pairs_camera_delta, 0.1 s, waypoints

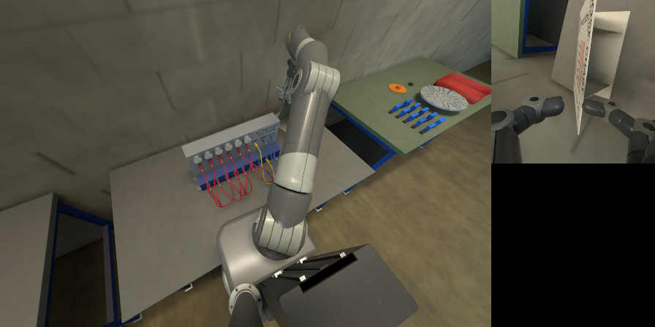R 309 -452 937, 34 22 92, -63 77 5, 23, tips 0 -24 158, 30 124 157, 0 22 160, -30 122 159. Base. Head -24 56. Camera 1698, 0 -55 -83

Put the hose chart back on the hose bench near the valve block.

position x=-3 y=+0 z=-1 rotation rx=+0.1 ry=+0.0 rz=+0.5 grip=+1 thumb thumb_x=+0 thumb_y=+0 thumb_z=+0 index index_x=+0 index_y=+0 index_z=+0 middle middle_x=+0 middle_y=+0 middle_z=+0 ring ring_x=+0 ring_y=+3 ring_z=-3 | base forward=+6 left=+0 turn_left=-1.2 | head pan=+0.3 tilt=+0.0
